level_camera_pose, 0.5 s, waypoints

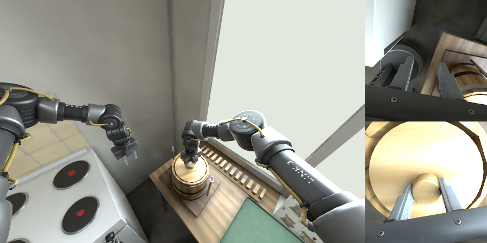R 47 657 415, 0 100 0, 87 0 50, 43. L -281 567 388, 0 100 0, 69 0 73, 42. Base. Camera 863, 0 62 79, 100 0 0
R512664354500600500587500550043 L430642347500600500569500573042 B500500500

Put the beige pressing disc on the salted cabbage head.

R511668354500600500587500550033
